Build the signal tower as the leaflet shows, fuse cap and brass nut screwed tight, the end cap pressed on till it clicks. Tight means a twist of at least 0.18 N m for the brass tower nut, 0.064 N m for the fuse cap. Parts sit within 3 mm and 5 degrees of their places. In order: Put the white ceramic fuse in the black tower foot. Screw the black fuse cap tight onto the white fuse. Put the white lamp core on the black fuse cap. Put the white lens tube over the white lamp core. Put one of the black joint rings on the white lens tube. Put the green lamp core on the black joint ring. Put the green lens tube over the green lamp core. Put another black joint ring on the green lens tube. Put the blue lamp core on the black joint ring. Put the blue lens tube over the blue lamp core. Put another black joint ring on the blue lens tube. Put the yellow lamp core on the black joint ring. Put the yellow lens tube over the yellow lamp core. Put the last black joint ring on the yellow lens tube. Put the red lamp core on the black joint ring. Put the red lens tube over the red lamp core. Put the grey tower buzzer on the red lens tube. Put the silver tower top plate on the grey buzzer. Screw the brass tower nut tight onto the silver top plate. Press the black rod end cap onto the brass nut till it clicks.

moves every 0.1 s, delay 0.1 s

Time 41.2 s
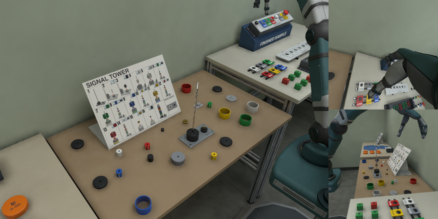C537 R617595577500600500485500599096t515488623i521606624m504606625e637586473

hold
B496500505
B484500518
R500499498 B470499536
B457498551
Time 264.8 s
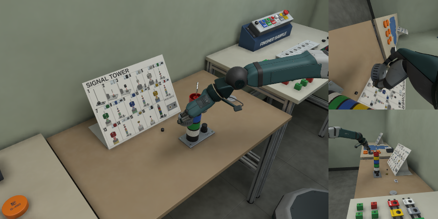C537 R521650441465582545421500439033t515513624i516578626m506544564e648599438

R505449517500503500500
R507452519500503500500
R509454523500504500500
R512458527500504500500
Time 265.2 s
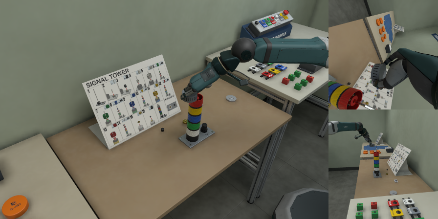C537 R523629448467582546418500443033t515513624i516578626m506545563e650596441

R514470530500505500500
R514482531500505500500
R512498529500504500500
R511509525500504500500
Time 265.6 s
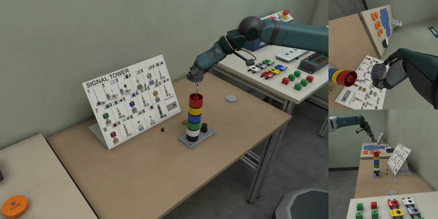C537 R529618461470582548414499448033t515513624i516578626m506545563e653593444

R508514516
R504514508
R501508503
R501503501500500500500
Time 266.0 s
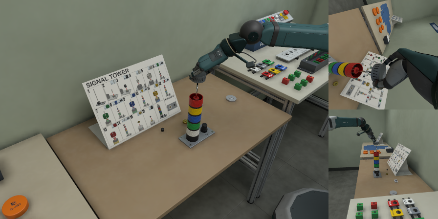C537 R532623467472582549413500451033t515513624i516578626m506545563e658589446

R501500500
hold
hold
R500502500
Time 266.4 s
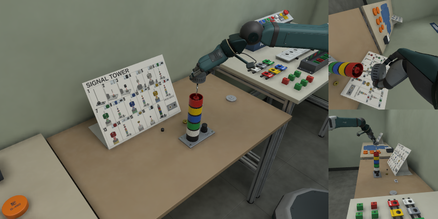C537 R532623467472582549413499451033t515513624i516578626m506545563e658589446

R500504501
R500504501
R500504500
R501504500
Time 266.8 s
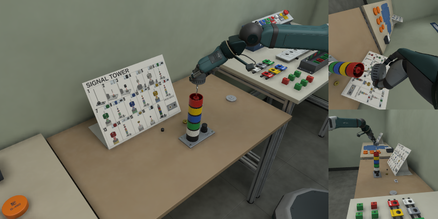C537 R532625467472582549413500451033t515513624i516578626m506545563e658589446

R501504500
R501504500
R500505500
R500505500t503516498i501485497
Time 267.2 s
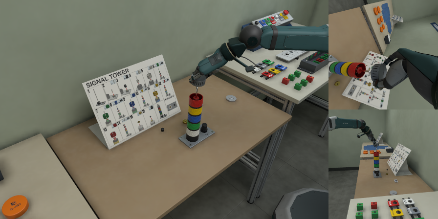C537 R532627467472582549413500451033t515513624i516578626m506545563e659589446

R501504500
R501502500
hold
hold
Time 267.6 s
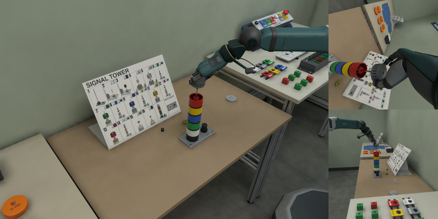C537 R532628467472582550413499451033t516514624i515578625m506545563e659589446

R500506500
R500513500
R500520500
R501524499
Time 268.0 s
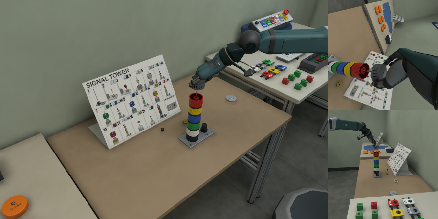C537 R532632467472582549413500451033t516514624i515578625m506545563e659589446

R500523499
R500519500
R501514500t501515498
R500509499
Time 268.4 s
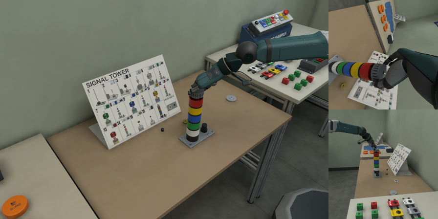C537 R532642467472582550413500451033t516514624i515578625m506545563e658589446

R500504499
hold
hold
R501500499t501512499i501488499
Rt500504500i500496500
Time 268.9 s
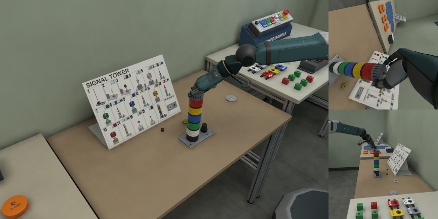C537 R532643467472582549413500451033t516513624i515578625m506545563e658589446

R502499498t500499500i500501500
R502498496t501497500i500503500
R505496493500499500500t501495500i500505500
R509494490500498500500t501491500i501510500m500499505
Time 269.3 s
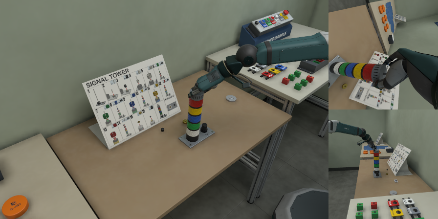C537 R533643466472582549413499451036t515512624i515580625m506545563e659589446

R515493488t500493500i500508500m500500506
R522495490500499499500t499496500i500504500m500500506
R530500498m500500506
R536507507500502499500t500501500m500499505
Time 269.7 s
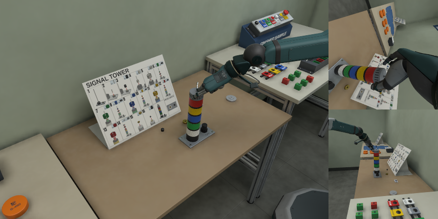C537 R539641461471582549414500449048t515504624i515589626m506544569e665584444

R539513517500504498500
R539518525500505498500m500500502
R534521531500507499500
R529523536500508499500
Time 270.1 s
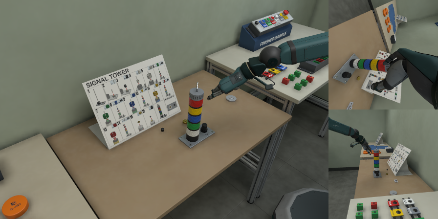C537 R555646468474583550412501453047t515505624i515589626m506543574e677577445

R524525539500508499500
R521525541500508499500
R519524544500509500500
R518524545501509500500
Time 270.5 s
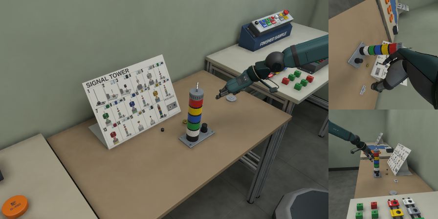C537 R567656483481583552407501464047t515505624i515589626m506544574e681576448

R517524543501508500500
R517523542501508500500
R519523542500509500500
R520524542500509501500
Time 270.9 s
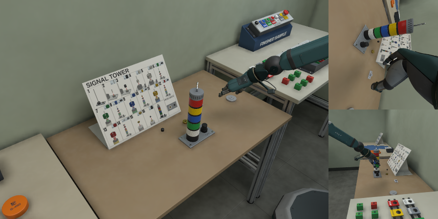C537 R574667501487583555403501476047t515505624i515589626m506544574e679578453

R520525542501509501500
R519524543501508500500
R518524542500508500500
R517523539500508501500
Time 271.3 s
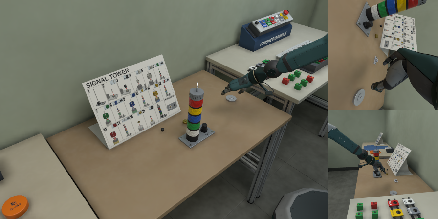C537 R583677519494582556401500489047t515505624i515589626m506544574e676580460

R516520535501507501500
R514517531501506500500
R511513524500505500500
R509509517500503500500
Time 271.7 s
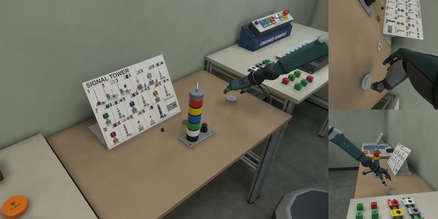C537 R589687534500582557400500499047t515505624i515589626m506544574e673584467

R506504509
hold
R501500501500500500500
hold
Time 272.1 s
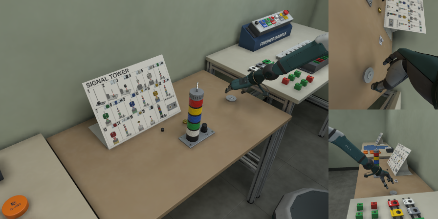C537 R592689539501582557400500502047t515505624i515589626m506544574e673586470

R500500500
hold
R500503501
R500508504500501500500
R499514508
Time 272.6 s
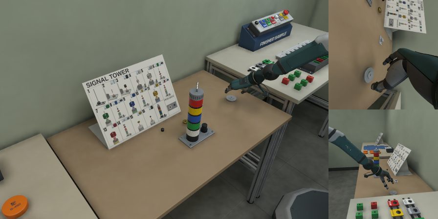C537 R592690539502582557400500503047t515505624i515589626m506544574e672587471

R499520510500501500500
R499522510500501500500
R500521509500501500500
R500516508
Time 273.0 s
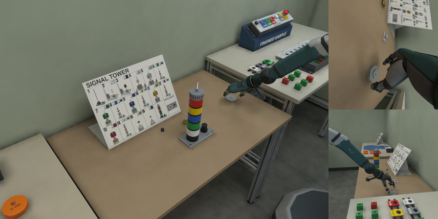C537 R592697543503582557400500504047t515505624i515589626m506544574e669590474

R500512505500501501500
R500507503
R500503501500500500500
hold
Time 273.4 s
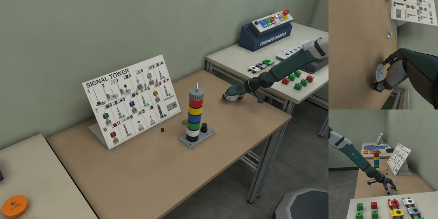C537 R592703545503582557400500506047t515505624i515589626m506544574e666594477

R500500500
hold
Rt500505500i500496500
hold
Ri500496500
Rt500504500i500496500
Rt500504500i500496500
Rt500504500i500496500
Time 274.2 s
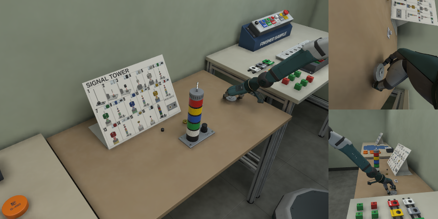C537 R592703545503582557400500506039t515510624i515583626m506544574e666594477

Rt500504500i500495500
Rt501504500i500495500
Rt501499500i500499500
Rt501505500i501495500m500500499
Rt501511499i501489499m500500497
Rt501515498i501486498
Rm500500497
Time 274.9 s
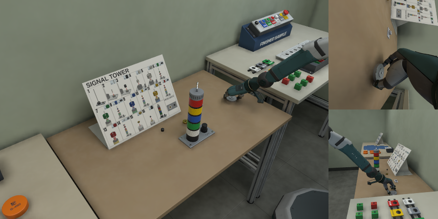C537 R592703545503582557400500506034t515513624i515579626m506544573e666594477

Rt501516498i501484498m500500497
Rm500500497
Rm500500497
Rm500500497
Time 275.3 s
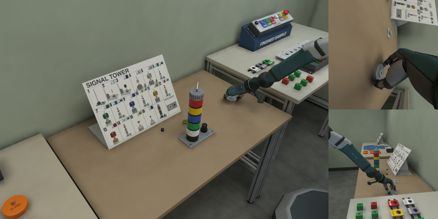C537 R592703545503582557400500506033t515514624i515578626m506544569e666594477

R499495500
R498487499m500500497
R495476495500499500500
R490466489500497500500
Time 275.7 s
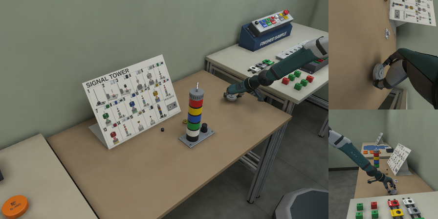C537 R591699545503582557400500505033t515514624i515578626m506544565e667593476

R485460484500496500500m500501498
R482457479500495500500
R481458474500494500500
R482459472500494500500
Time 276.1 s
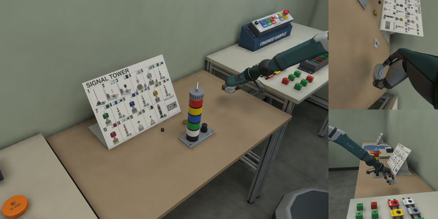C537 R584682537499582557400500499033t515514624i515578626m506545563e671586469

R481460471500494500500
R478460469500494500500
R477461468500493500500
R477462468500493500500
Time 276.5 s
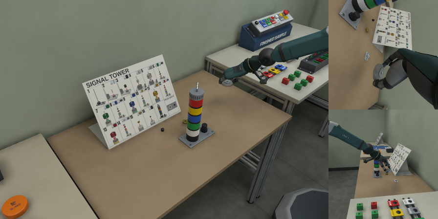C537 R575664525494582557401500489033t515514624i515578626m506545563e676581461

R477463468500493500500
R476463468499494500500
R476464469499494500500
R476465469500493500500
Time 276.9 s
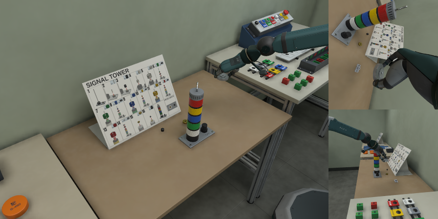C537 R565648511488582555402500479033t515514624i515578626m506545563e677579456

R475465467500493500500
R475466466500493500500
R475467466500493501500
R475468465500493501500
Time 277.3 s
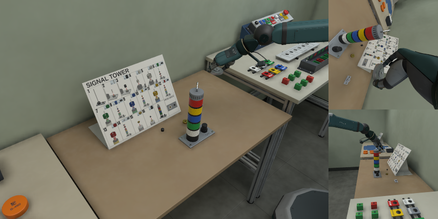C537 R553631496482582554405500468033t515514624i515578626m506545563e673580452

R473470463500493500500t500516498
R471473462500493500500
R472480461500493500500
R474490461500493501500
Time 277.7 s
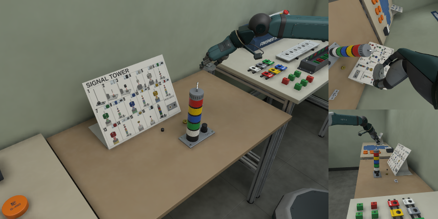C537 R542620482477582552409500459033t514514624i515578626m506545563e667583450

R477501465500494501500
R481511472500495500500
R487516481
R494516491500499501500
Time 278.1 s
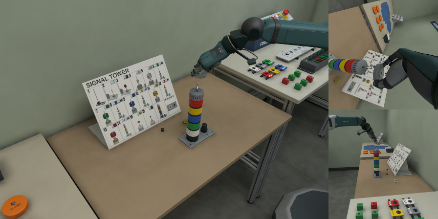C537 R533622468473582550412501452033t514514624i515578626m506545563e659589447

R499511496
hold
R500501499500500500500
hold
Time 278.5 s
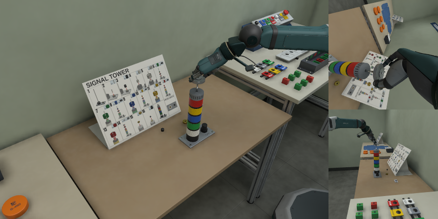C537 R532626467472582550413500451033t514514624i515578626m506545563e658589446

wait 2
R501501500
R501503500
R500504500
R500504500
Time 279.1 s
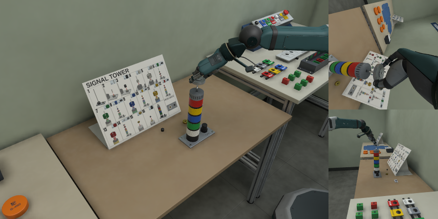C537 R532627467472582550413500451033t514514624i515578626m506545563e658589446

R500505500
R500505500
R500505500
R500504500
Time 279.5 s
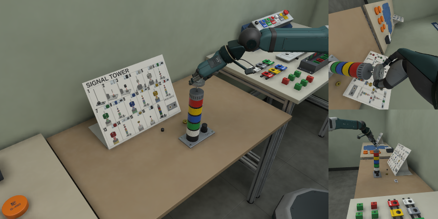C537 R532630467472582550413500451033t514514624i515578626m506545563e658589446

R500504500
R500504500
hold
hold
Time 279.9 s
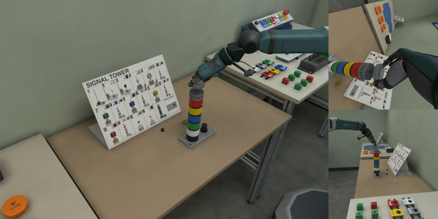C537 R532631467472582550413500451033t514514624i515578626m506545563e658589446

hold
R500505500
R500510500
R500513500
R501514500
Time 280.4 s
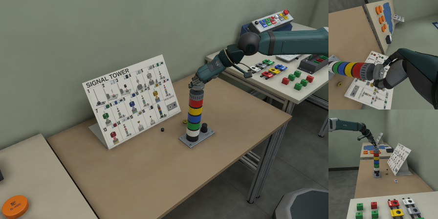C537 R532633467472582550413500451033t514514624i515578626m506545563e658589446

R501511500
R500507500
R500504500
hold
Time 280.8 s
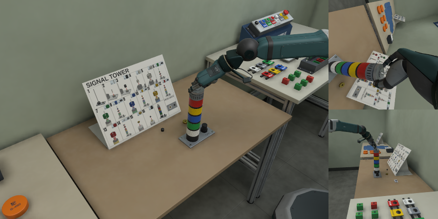C537 R532639467472582550413500451033t514514624i515578626m506545563e658589446

R500500500
hold
Rt500512499i502488499
R500500499t500504500i501496500
R501500498t500499500i500501500
R501499498t500497500i499503500
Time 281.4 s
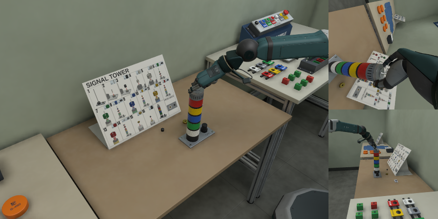C537 R532638467472582550413500451034t514513624i515579626m506545563e658589446

R502498497t501495500i500505500
R505495493500499500500t501490500i500511500m500499505
R508493489500499499500t501493500i500508500m500498507
R510488487499499498500t501497500m500498508
